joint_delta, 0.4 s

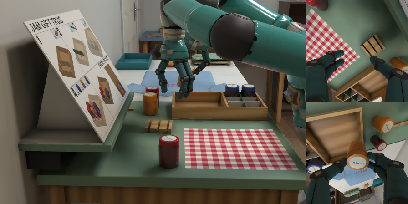R joints 149 59 -91 114 103 -104 89, 470 -151 157, 20 -39 -90, 97 -8 24, 39, tips 0 -28 145, 12 29 146, -12 28 146. L joints 133 53 -74 93 -74 98 25, 519 65 140, 1 0 -100, 70 -71 1, 58, tips 0 38 145, 12 -37 146, -12 -37 147. Torso joints 307. Base. Camera 508 1115 427, 6 -95 -29, -100 -6 -1

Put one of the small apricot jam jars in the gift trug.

R511560559640655547695485t500530488i500474492m500476493 L500499500500500500500501t500499500i500501501m500501500 B500500500
